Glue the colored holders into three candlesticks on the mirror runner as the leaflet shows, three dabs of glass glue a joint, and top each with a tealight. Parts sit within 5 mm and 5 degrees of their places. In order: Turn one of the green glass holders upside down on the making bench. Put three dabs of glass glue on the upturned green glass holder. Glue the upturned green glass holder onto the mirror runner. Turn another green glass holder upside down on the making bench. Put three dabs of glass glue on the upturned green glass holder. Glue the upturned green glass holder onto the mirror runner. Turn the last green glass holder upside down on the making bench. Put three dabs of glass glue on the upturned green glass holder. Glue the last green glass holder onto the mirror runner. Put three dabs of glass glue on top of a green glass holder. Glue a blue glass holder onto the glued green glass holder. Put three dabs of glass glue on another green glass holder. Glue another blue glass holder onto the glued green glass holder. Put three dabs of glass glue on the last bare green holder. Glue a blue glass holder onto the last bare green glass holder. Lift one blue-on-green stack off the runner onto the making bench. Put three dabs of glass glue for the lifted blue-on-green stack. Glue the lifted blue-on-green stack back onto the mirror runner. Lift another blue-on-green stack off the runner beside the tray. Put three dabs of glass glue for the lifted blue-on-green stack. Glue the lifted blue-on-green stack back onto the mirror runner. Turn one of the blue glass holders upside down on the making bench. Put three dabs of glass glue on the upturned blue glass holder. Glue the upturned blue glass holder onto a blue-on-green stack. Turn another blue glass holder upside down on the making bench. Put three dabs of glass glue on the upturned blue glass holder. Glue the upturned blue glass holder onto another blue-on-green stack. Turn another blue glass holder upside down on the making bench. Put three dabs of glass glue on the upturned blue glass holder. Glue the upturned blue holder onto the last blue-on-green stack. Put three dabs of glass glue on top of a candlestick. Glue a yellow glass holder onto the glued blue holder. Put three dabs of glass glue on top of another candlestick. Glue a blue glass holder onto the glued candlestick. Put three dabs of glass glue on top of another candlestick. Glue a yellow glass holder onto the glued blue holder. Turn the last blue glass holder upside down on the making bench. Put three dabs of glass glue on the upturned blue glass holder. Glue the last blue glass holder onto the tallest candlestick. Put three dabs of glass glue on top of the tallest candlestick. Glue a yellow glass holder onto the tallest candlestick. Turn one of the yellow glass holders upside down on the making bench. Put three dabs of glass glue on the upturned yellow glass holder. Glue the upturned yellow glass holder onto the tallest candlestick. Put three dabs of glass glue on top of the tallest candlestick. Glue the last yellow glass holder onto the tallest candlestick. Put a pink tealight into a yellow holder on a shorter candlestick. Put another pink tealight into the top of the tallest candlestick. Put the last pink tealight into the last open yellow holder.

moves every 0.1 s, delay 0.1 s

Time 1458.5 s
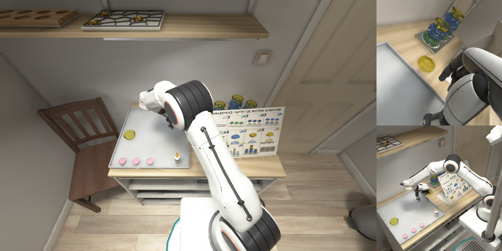C549 R488680409507600499595493529059t521511676i521621678m509562605r486557594l470556585e501561325 E500550

R488496483491485500500
R488496482491485500500
R488496483491485500500
R489497482491485499500
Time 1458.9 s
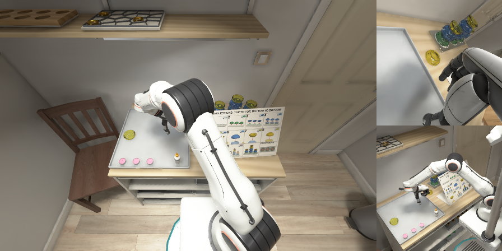C549 R482679401510599487586498552059t521511676i521621678m509562605r486557594l470556585e501557321 E500550

R489496482491485499500
R489496482491485499500
R490496482491485499500
R490496482491486498500
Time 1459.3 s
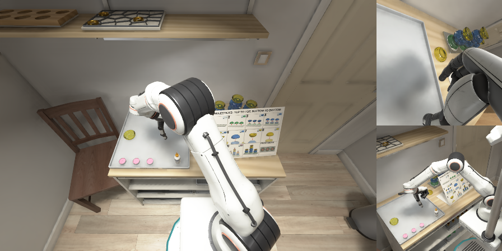C549 R477678393516596477571505570059t521511676i521621678m509562605r486557594l470556585e500554317 E500550

R491497481491486498500
R490497481490485498500
R490496481490485498500
R491495482490486498500
